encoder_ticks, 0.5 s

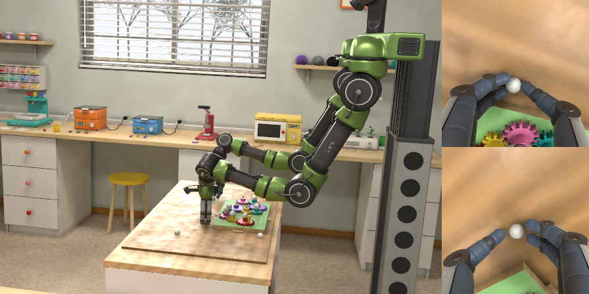R joints 10 20 83 37 -87 114, 616 -247 790, 0 1 -100, -50 -87 0, 28, tips 0 -23 146, 12 22 146, -12 22 147. L joints -12 19 84 36 -84 118, 590 51 787, 0 0 -100, 24 -97 0, 15, tips 0 16 146, 12 -16 147, -12 -17 147. Torso joints 573. Base. Camera 255 1837 1434, 16 -97 -20, -98 -17 4
2162,2274,2993,2475,1054,3341,28,0,-23,146,12,22,146,-12,22,147,1916,2263,3004,2454,1092,3388,15,0,16,146,12,-16,147,-12,-17,147,573,0,0,2048

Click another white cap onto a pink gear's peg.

2162,2272,2990,2475,1059,3337,28,0,-23,146,12,23,146,-12,22,147,1852,2249,3120,2428,1042,3500,0,0,2,140,12,-7,143,-12,-6,143,573,0,0,2048
